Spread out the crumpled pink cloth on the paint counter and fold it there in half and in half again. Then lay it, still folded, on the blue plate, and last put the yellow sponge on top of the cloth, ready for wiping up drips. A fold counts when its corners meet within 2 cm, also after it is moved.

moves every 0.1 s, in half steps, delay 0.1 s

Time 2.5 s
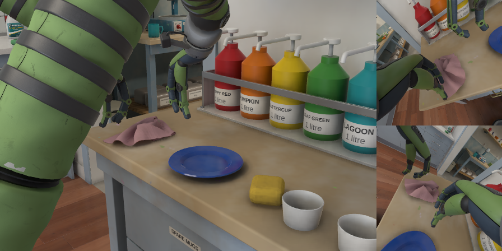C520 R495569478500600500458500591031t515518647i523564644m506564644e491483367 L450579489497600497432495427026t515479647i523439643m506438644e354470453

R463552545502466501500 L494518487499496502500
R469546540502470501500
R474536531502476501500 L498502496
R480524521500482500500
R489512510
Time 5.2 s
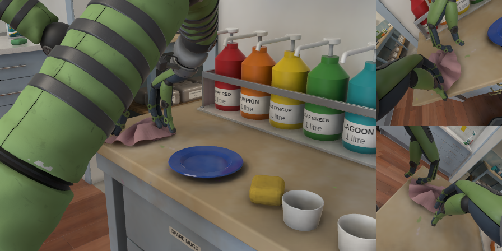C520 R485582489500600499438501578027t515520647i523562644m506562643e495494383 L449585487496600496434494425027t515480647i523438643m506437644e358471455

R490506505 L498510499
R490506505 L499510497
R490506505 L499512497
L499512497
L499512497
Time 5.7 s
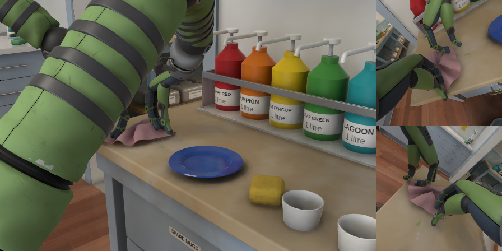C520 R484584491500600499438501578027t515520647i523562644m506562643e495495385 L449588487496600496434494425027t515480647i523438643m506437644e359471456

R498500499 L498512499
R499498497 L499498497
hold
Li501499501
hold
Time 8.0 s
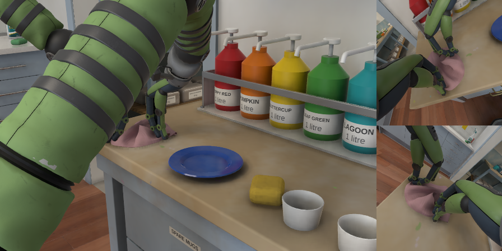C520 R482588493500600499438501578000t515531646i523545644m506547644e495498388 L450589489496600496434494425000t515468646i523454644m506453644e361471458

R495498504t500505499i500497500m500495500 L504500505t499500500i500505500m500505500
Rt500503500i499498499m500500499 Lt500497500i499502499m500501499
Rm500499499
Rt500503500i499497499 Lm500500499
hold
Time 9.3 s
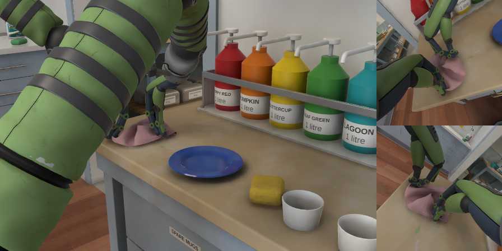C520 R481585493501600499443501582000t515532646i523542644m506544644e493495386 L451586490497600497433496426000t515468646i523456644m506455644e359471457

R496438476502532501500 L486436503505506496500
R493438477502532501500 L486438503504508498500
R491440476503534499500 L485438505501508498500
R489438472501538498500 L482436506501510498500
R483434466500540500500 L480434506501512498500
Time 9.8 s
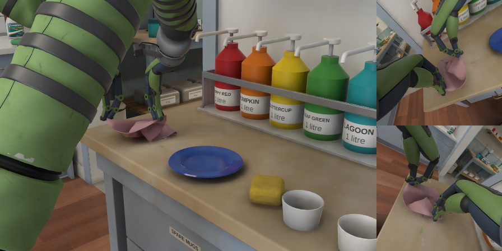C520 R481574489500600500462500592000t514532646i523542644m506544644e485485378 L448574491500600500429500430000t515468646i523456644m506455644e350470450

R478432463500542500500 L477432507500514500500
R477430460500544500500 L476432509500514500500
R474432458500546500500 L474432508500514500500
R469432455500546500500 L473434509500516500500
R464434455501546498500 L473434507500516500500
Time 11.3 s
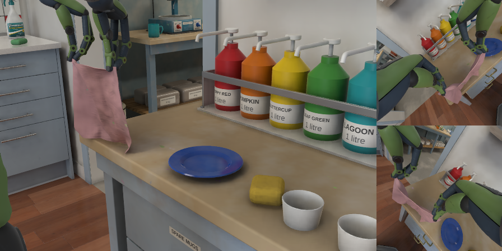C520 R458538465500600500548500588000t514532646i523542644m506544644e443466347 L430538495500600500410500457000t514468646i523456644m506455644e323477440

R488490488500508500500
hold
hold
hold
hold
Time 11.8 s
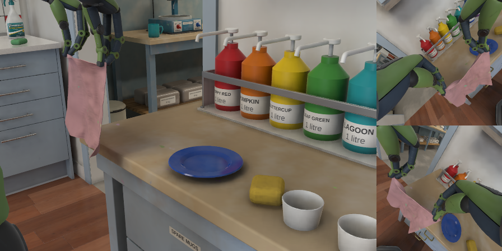C520 R455536463500600500554500584000t514532646i523542644m506544644e440465345 L428536494501600500408500461000t514468646i523456644m506455644e321478440

hold
hold
hold
hold
hold
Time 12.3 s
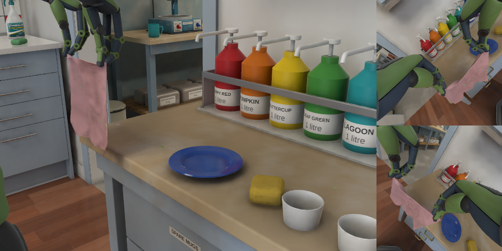C520 R455536463500600500554500584000t514532646i523541644m506544644e440465345 L428536494500600500408500461000t514468646i523456644m506455644e321478440

hold
hold
hold
hold
hold
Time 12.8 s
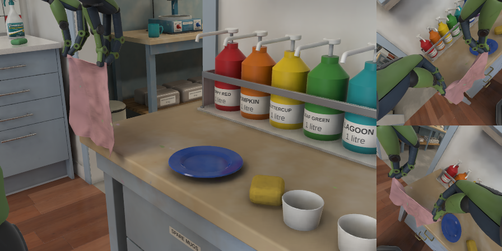C520 R455536463500600500554500584000t514532646i523541644m506544644e440465345 L428536494500600500408500461000t514468646i523456644m506455644e321478440

hold
hold
hold
hold
hold
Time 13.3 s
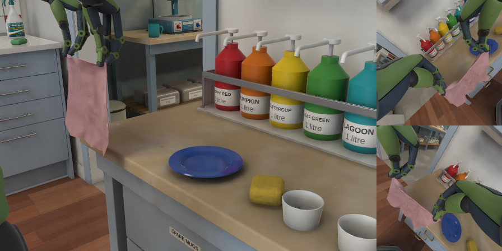C520 R455536463500600500554500584000t514532646i523541644m506544644e440465345 L428536494500600500408500461000t514468646i523456644m506455644e321478440

hold
hold
hold
hold
hold
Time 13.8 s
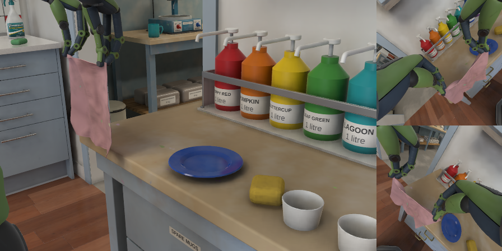C520 R455536463500600500554500584000t514532646i523541644m506544644e440465345 L428536494500600500408500461000t514468646i523456644m506455644e321478440

hold
hold
hold
hold
hold
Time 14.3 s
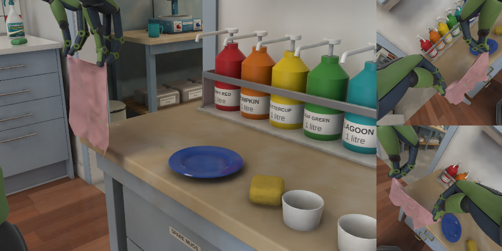C520 R455536463500600500554500584000t514532646i523541644m506544644e440465345 L428536494500600500408500461000t514468646i523456644m506455644e321478440

hold
hold
hold
hold
hold
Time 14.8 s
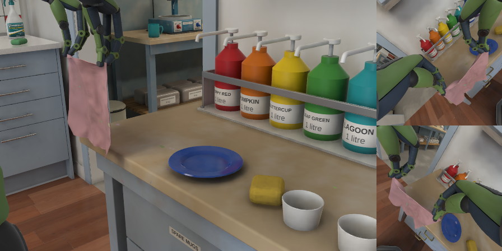C520 R455536463500600500554500584000t514532646i523541644m506544644e440465345 L428536494500600500408500461000t514468646i523456644m506455644e321478440

hold
hold
hold
hold
hold
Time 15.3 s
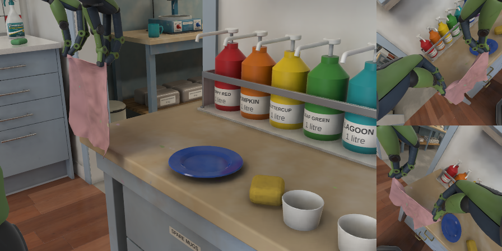C520 R455536463500600500554500584000t514532646i523541644m506544644e440465345 L428536494500600500408500461000t514468646i523456644m506455644e321478440

hold
hold
R488514488500502500500 L488514488
R479532478 L478532479502498501500
R475564475 L474564477502496501500
R482594480500502500500 L482592484
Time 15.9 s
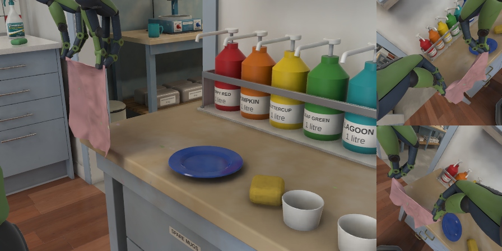C520 R454538462500600500555500584000t514532646i523541644m506544644e440465345 L427538493500600500408500460000t514468646i523456644m506455644e320479439

R499618494 L496616495500498500500
R512628507 L511628509
R530624523 L529624522
R545612534 L543614533
R559596545 L557596544
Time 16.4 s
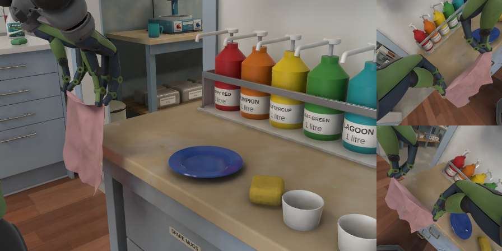C520 R454559461501600500555500583000t514532646i523542644m506544644e435467351 L426559493500600500409500459000t514468646i523456644m506455644e323477440

R568582553 L567582555
R574568559 L574568559
R579556562 L578556564
R581546563 L580544565
R581538566 L581536566
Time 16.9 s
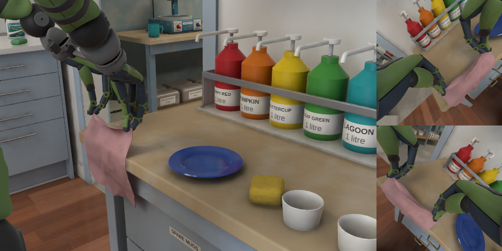C520 R467576472500600499555500583000t514532646i523542644m506544644e437472369 L439576504500600500409500459000t514468646i523456644m506455644e346472453

R583532567 L581530566
R583526567 L582528569
R583520567 L582522569
R585518568 L584518570
R586516567 L585514568
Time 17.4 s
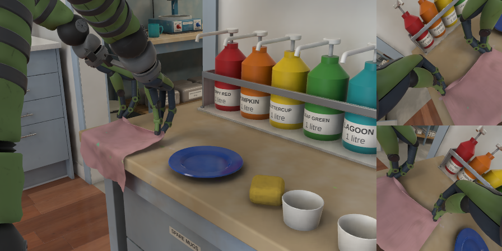C520 R483583486500600499555500583000t514532646i523542644m506544644e448479384 L456583518500600500409500459000t514468646i523456644m506455644e369473463

R586514567 L583514567e589534545
R578512560 L576512560
R566512552 L565512554
R554510542 L554510545
R543510533 L542510535
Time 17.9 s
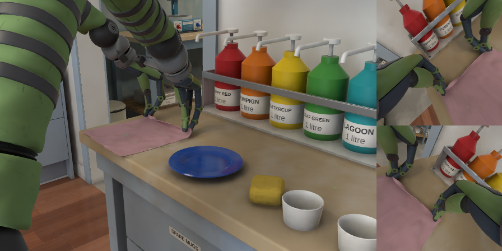C520 R499586499500600499555500583000t514532646i523541644m506544644e460488395 L471586532500600500409500459000t514468646i523456644m506455644e386479472

R530506521 L527506521
L514502511
hold
hold
hold
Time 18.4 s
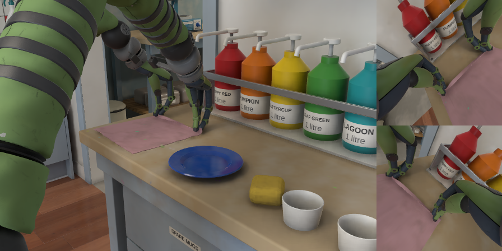C520 R505587504500600500555500583000t514532646i523541644m506544644e465492399 L477588537500600500409500459000t514468646i523456644m506455644e391482475

hold
Rt501502500i500500499m500500499 Lt501497500i500501499m500500499
Rt501498501i500506500m500505500 Lt500501500i500495500m500495500
Rt500494501i500513500m500511500 Lt500506501i500489500m500490500
Rt500493500i501514500m500512500 Lt500508501i500488500m500489500
Ri500509500 Li500492500
hold
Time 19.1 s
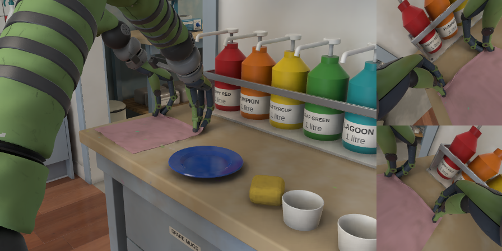C520 R505587504500600500555500583012t515527647i524553644m506554644e465492399 L477588537500600500409500459012t514473647i523446644m506446644e391482475

Rt500499500i499501500
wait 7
R505498503 L506498501
R517498515 L520498510
R527494526t500494500i500505500m500505500 L532492517t500505500i500495500m500495500
R531484530 L539486521
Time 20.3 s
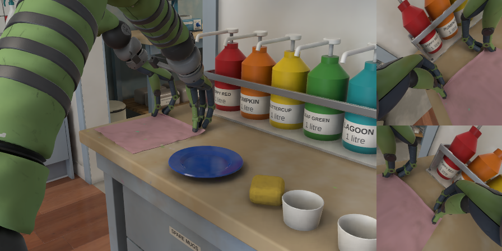C520 R506587505500600500555500583017t515525646i523557644m506558644e465493399 L478588537500600500409500459018t514476647i523443644m506442644e392483475

R525466525 L529468518
R508446510502502501500 L514446508
R482438487502504501500 L483438490
R451444458500506500500 L449444469500498500500
R420458435500510500500 L417458447500496500500
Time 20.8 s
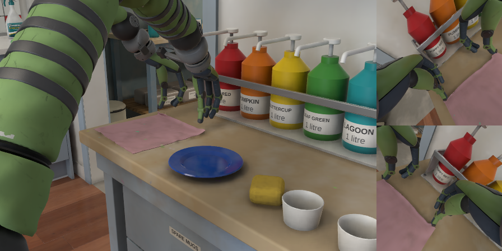C520 R509581509500600500556500583028t515520647i523562644m506563644e468494400 L482581540500600500409500459028t514480647i523438644m506438644e395483475

R402470419500512500500 L396470436
R394478412500512500500 L387478428500496500500
R394486409500512500500 L384486425500496500500
R393496406500510500500 L385494420
R393506406 L388504415
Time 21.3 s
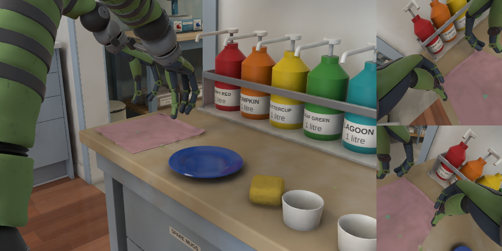C520 R491575494500600500562500579028t515520647i523562644m506563644e452482388 L463575529501600500410501457028t514480647i523438644m506437644e376474465

R397516409 L394514416
R404522415 L404522420
R418522427 L421524430
R437518443 L440518445
R459512461 L460512462
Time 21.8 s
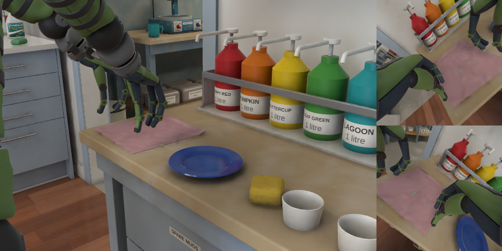C520 R471578478500600501564499577028t515520647i523562644m506563644e436475376 L443578513501600501410501456028t514480647i523438644m506438644e354472456

hold
L490502489
hold
R498498496
hold
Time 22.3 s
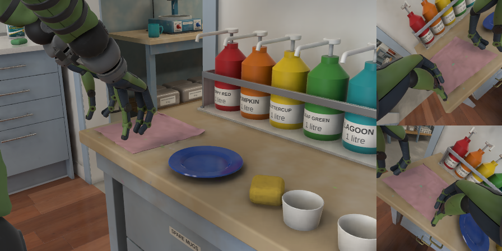C520 R466580473500600500564500577028t515520647i523562644m506563644e432474373 L438580509500600500410500456028t514480647i523438644m506437644e348472454

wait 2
R499514497497502501500 L499514497498498503500
R498532496495504504500 L498530496497498505500
R498546496494506506500 L497544498495496509500
R498550496493506507500 L497548498496496510500
R498542496 L498542499
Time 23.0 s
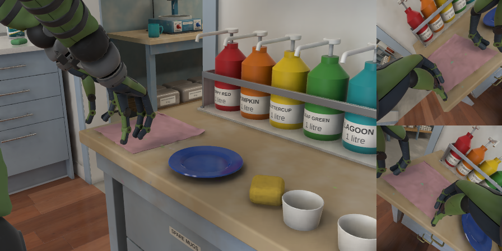C520 R465583473499600498565502576028t515520647i523562644m506563644e431475375 L437584509498600499411498455028t514480647i523438644m506437644e352472456

R498532496t500503500i500496500m500497500 L498530499t501498500i500503500m500503500
R499520497t500505500i500494500m500495500 L501518498t501496500i500506500m500505500
R503510499t500505500i500494500m500495500 L503508499m500505500
R504508500t500505500i500495500m500495500 L505508499t500496499i500505500m500505500
R504506500t500505499i500496500m500495500 L505506499t500496499i500504500m500504500
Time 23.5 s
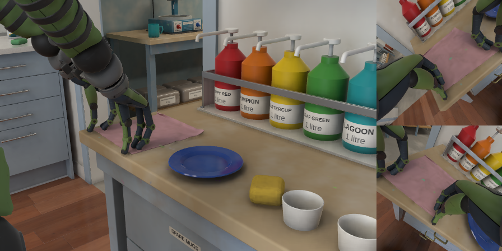C520 R465589473496600496566505575019t515523647i523556643m506558643e432477379 L437589509495600498411495454020t515478647i523443643m506442643e357472458

R504506500t500505500i500496501m500496501 L505506499t500495500i500504501m500504501
R504506500t500505500i500497501m500496501 L504506500t500495500i500503501m500504501
R506506501t500505500i500497501m500496501 L504506500t500495500i500504501m500504501
R506506501i500496500m500495500 L504506500i500504500m500505500
R506506501t500505499i500496500m500495500 Lt500495499i500504500m500505500
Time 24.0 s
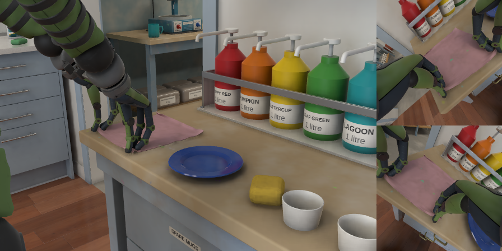C520 R466589474496600496566505575005t514529646i523548643m506550644e432477380 L439589510495600498411495454007t515473646i523451643m506450643e358472458

R506506501i500496500m500495500 L504504500t500495500i500504501m500504501
R506506501t501505500i500497501m500496501 L506504499t500495500i500503501m500504501
R506506501t501500500i500496501m500495500 L506504499t500495499i500504500m500504500
Rt501503500i500501500m500500499 L504506498t500499500i500499500m500500499
Lt500497500i500500499
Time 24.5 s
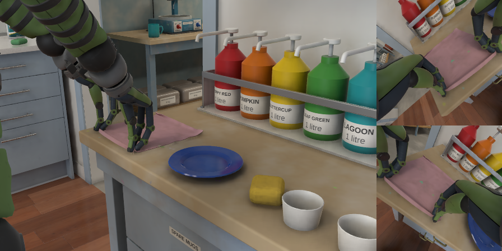C520 R467589475496600496566505575000t514529646i523542644m506543644e433477381 L440589510495600498411495454000t515471646i523457644m506457644e360472459

Lm500500499
Lm500501500
Li500501501
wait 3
R504484498502500497500 L501484498502500497500
R508462502504500493500 L504464500502502492500
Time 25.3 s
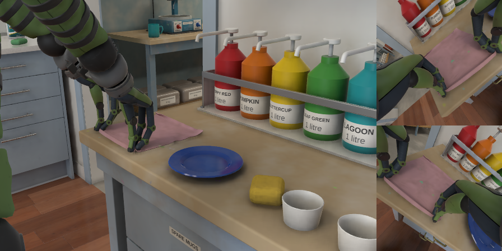C520 R467589475496600496566506575000t515530646i523543643m506544643e434478381 L440589511495600498411495454000t514472646i523458643m506457643e360472459

R516436508507500493500 L514436508504502490500
R526418516507500493500i500499500m500499500 L524418515505500491500
R539416524 L539416524503500495500
R552424534 L552422534
R563438543 L563436543
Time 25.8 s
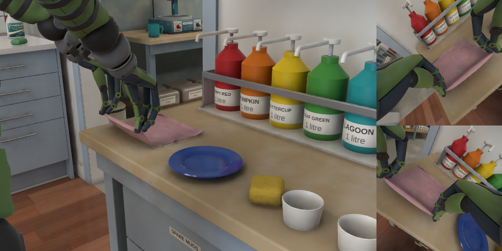C520 R472577478500600499567500575000t515531646i523545644m506545643e435475377 L445577514500600500411500454000t514470646i523457644m506457643e355472457

R571452548 L570450547
R577466554 L574466552e579502520
R580480556 L577480554
R582496557 L579496555
R581510555 L579510555
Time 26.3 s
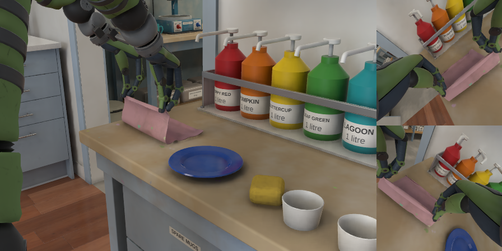C520 R486569489500600499567501575000t515531646i523545644m506545643e445477382 L459569524500600499411500454000t514470646i523457644m506457643e367472460

R578528552 L575526553
R573540549 L571540548
R559550541 L559550538
R547554531 L545554530
R532556520 L531556522
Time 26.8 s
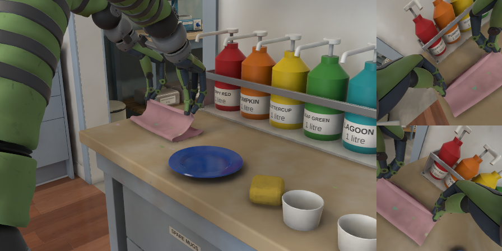C520 R501576499500600499567501575000t515531646i523545644m506545643e455486393 L473576534500600499411499454000t514470646i523457644m506457643e384477468

R524554515 L522556514
R515554509 L515552509
R511548505 L510546506
R506534501 L505532503
hold
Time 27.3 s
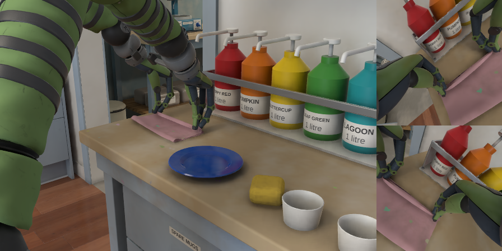C520 R505586502500600499567500575000t515531646i523545644m506545643e458491400 L477586537500600500411500454000t514470646i523457644m506457643e391482474

hold
L499500497
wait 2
Rt500502500i500500499m500501500 Lt501498500i500499499m500499500
Rt500498500i500505500m500506500 Lt501501500i500494500m500494501
Rt500495500i500511500m500511500 Lt500504500i500488500m500488500
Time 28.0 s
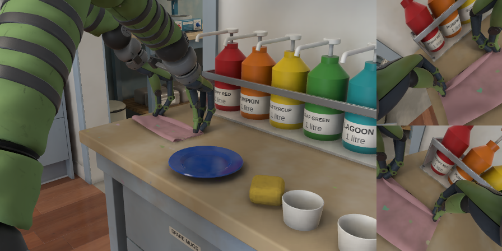C520 R505588503500600500567500575000t515531646i523545644m506545643e458492401 L477588538500600500411500454000t515470646i523457644m506456643e392483475

Rt500493500i500511500m500511500 Lt500505500i500488500m500488500
Lt500505500i500492500
Lt500504500
Rt500497500 Lt500504500
hold
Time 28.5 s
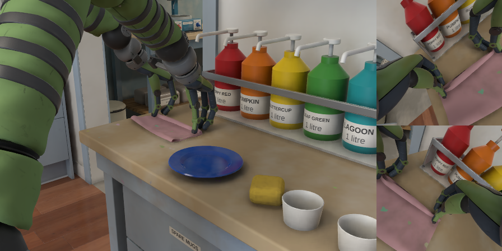C520 R505588503500600499567500575017t515526646i523557643m506557643e458492401 L477588538500600500411500454018t515476646i523443644m506443644e392483475

Rt499497500
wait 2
Rt500499500
hold
Lt499500500
R505498503t500501500 L508498502t500499500
R517498515 L519498511
R528494527t500494500i500507500m500506500 L532494520t500506500i500494500m500494500
R535484531m500507500 L539486524t500507500i500493500m500493500
R530464523m500505500 L531468522t500506500
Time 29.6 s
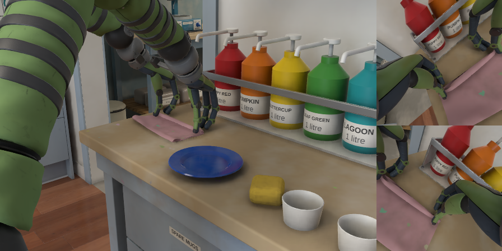C520 R507588505500600499567500575022t515522647i523559643m506559643e460494402 L479588539500600500411500454021t515478647i523441644m506441644e394484476

R522442506t500493499i500507500m500507500 L518448513500502500500
R513426475501494498500t500489499i500511500m500511500 L499440506500510500500i500499500
R511422436501488498500t500484498i500515500m500515500 L486448501500522500500t500499500
R512424400500484500500t500482497i500516500m500517500 L477464500500534500500t500499500
R513430379500480500500t500482497i500516500m500516500 L471476498500544500500
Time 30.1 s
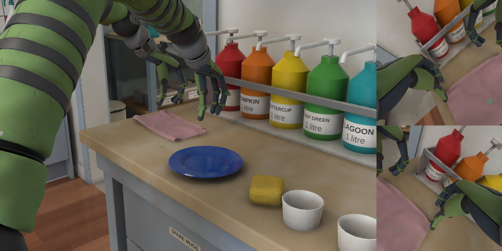C520 R512578504501600500565500576051t515509646i523575644m506575643e464492398 L482580542500600500409500459032t515483647i523436644m506436644e394484476

R516436367500478500500 L464480497501548498500
R519444362500478500500 L463482496501550498500
R524454358499480502500 L461486495501550498500
R530466354499482502500 L462490493500550500500
R533478354499482502500 L465494492498550499500
